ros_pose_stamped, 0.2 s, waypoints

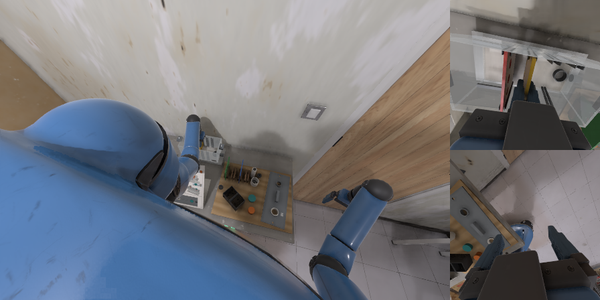R 547 -251 216, 0 0 -100, 0 -100 0, 94. L 468 568 111, 1 0 -100, 42 -91 0, 9. Base. Head 38 55. Camera 87 45 936, 45 35 -82, 62 -79 0
right_pose: {position: {x: 0.5472, y: -0.2509, z: 0.2159}, orientation: {x: 1.000, y: 0.000, z: 0.000, w: 0.000}}
right_gripper: {position: 0.0940}
left_pose: {position: {x: 0.4684, y: 0.5679, z: 0.1107}, orientation: {x: -0.976, y: -0.217, z: -0.004, w: 0.001}}
left_gripper: {position: 0.0088}
base: {forward: 0.0000, left: 0.0000, turn_left: 0.000}
head: {pan: 0.663, tilt: 0.960}

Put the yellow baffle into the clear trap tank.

right_pose: {position: {x: 0.5470, y: -0.2511, z: 0.2159}, orientation: {x: 1.000, y: 0.000, z: 0.000, w: 0.000}}
left_pose: {position: {x: 0.4677, y: 0.5673, z: 0.1052}, orientation: {x: -0.976, y: -0.217, z: -0.003, w: 0.000}}
left_gripper: {position: 0.0000}
base: {forward: 0.0000, left: 0.0000, turn_left: -0.001}
